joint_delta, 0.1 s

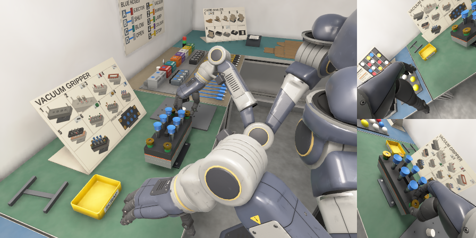R joints -51 43 59 113 -12 -107 -50, 465 -107 935, 0 0 -100, 83 56 0, 17, tips 17 29 124, 24 61 126, 6 62 125, -10 41 58, -21 41 53. L joints -74 -65 113 130 74 -87 14, 335 357 999, 0 0 -100, -100 0 0, 96, tips 15 12 123, 21 -106 124, 4 -106 125, -13 -107 122, -28 -104 102. Torso joints 555. Base. Camera 210 572 1411, 32 -75 -57, -92 -40 0

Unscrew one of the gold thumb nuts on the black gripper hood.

R505503497499498497498486t499505499i500497499m500498499r500500500l500500499 L500500499500499500500500 B500500500
